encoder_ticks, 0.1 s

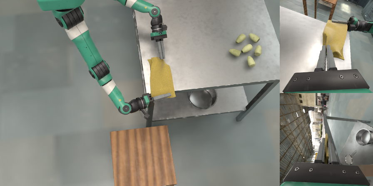R joints 58 27 36 -87 70 -26, 428 -454 823, 97 22 -10, -10 -3 -99, 7. L joints -29 46 34 -122 56 -58, 427 -232 849, 8 -84 -53, -91 -28 30, 3. Torso joints 243. Base. Camera 196 -1057 2316, 5 39 -92, 99 -12 1
2708,2356,2461,1061,2847,1747,7,1717,2570,2439,654,2682,1383,3,243,0,0,2048

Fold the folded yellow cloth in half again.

2707,2337,2498,1062,2830,1765,7,1718,2570,2434,654,2667,1476,0,243,0,0,2048
